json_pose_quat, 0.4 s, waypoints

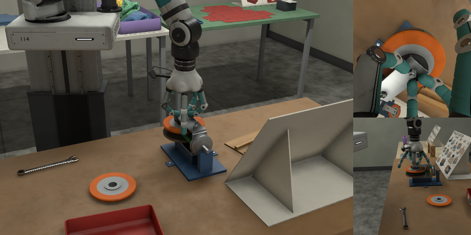R 332 437 117, 0 0 -100, -26 97 0, 21, tips 0 -19 132, 93 -31 143, 11 15 132, -11 15 132, -94 -30 143. Camera 1439 381 664, -89 3 -45, 3 100 1
{"arm": {"position": [0.332, 0.437, 0.117], "rotation": [0.002, 0.130, -0.992, 0.002], "gripper": 0.021, "thumb": [0.000, -0.019, 0.132], "index": [0.093, -0.031, 0.143], "middle": [0.011, 0.015, 0.132], "ring": [-0.011, 0.015, 0.132], "little": [-0.094, -0.030, 0.143]}}

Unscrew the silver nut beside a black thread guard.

{"arm": {"position": [0.333, 0.438, 0.120], "rotation": [0.002, 0.126, -0.992, -0.002], "gripper": 0.027, "thumb": [0.000, -0.021, 0.132], "index": [0.111, -0.037, 0.130], "middle": [0.012, 0.017, 0.132], "ring": [-0.012, 0.017, 0.132], "little": [-0.110, -0.036, 0.130]}}
